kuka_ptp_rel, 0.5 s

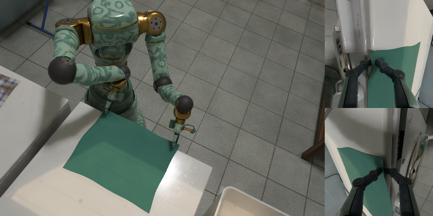R joints 119 17 -121 134 74 -96 -19, 332 -94 16, 46 -46 -76, -54 54 -65, 0, tips 0 1 95, 0 11 96. L joints 45 3 -2 95 21 -94 145, 543 118 15, 58 -31 -76, 50 -59 63, 0, tips 0 -1 95, 0 -12 97. Torso joints 284. Camera 909 -210 974, -47 30 -83, 33 93 15

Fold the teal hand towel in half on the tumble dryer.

R: PTP_REL {A1 6.05, A2 2.44, A3 10.68, A4 1.31, A5 13.05, A6 -0.65, A7 -4.12}
R: GRIP(0.3)
L: PTP_REL {A1 4.71, A2 1.18, A3 2.30, A4 5.81, A5 1.93, A6 -10.59, A7 1.81}
L: SET_thumb({thumb_x 0.0, thumb_y -3.2, thumb_z -2.7})
L: SET_index({index_x 0.0, index_y 4.3, index_z -2.3})
